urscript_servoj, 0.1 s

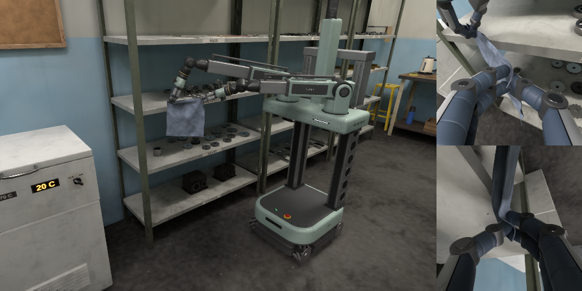R joints 26 100 235 0 -72 -95, 733 -501 1017, 42 -21 -88, 37 93 -5, 0, tips 0 -5 146, 12 3 148, -12 4 147. L joints -43 90 126 27 -28 44, 568 -390 1019, 49 -76 -42, -87 -43 -25, 0, tips 0 6 147, 12 -7 149, -12 -6 148. Torso joints 610. Camera 1621 976 1442, -60 -70 -38, -77 64 2
servoj([0.4482, 1.7466, 0.235, -0.0073, -1.2610, -1.6551]) # right
rq_move(255) # right
set_thumb([0.000, -0.005, 0.146]) # right
set_index([0.012, 0.003, 0.148]) # right
set_middle([-0.012, 0.004, 0.147]) # right
servoj([-0.7538, 1.5745, 0.126, 0.4782, -0.4958, 0.7629]) # left
rq_move(255) # left
set_thumb([0.000, 0.006, 0.147]) # left
set_index([0.012, -0.007, 0.149]) # left
set_middle([-0.012, -0.006, 0.148]) # left
set_torso([0.610])

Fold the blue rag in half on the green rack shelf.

servoj([0.4971, 1.7342, 0.238, -0.0077, -1.2374, -1.6658]) # right
set_thumb([0.000, 0.009, 0.139]) # right
set_index([0.012, -0.010, 0.142]) # right
set_middle([-0.012, -0.006, 0.142]) # right
servoj([-0.7757, 1.5596, 0.139, 0.5123, -0.4732, 0.5794]) # left
rq_move(254) # left
set_thumb([0.000, -0.010, 0.139]) # left
set_index([0.012, 0.007, 0.142]) # left
set_middle([-0.012, 0.007, 0.142]) # left
